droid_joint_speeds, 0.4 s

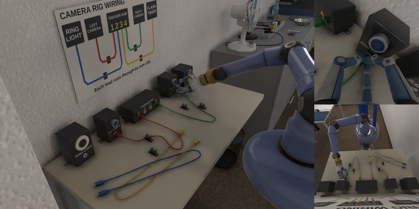R joints 70 81 60 86 5 8 8, 696 -222 818, 82 28 -50, 28 -96 -8, 3, tips 0 -12 143, 3 1 139, -11 8 144. Torso joints 501. Base. Camera 72 730 1456, 53 -66 -54, -80 -60 -5

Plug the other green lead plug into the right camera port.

[-0.07, 0.02, -0.02, -0.10, 0.01, 0.03, 0.01, 0.92, 0.000, 0.000, 0.000, 0.000, 0.000, 0.000, 0.000, 0.000, 0.000, 0.000, -0.001, 0.000, -0.001]
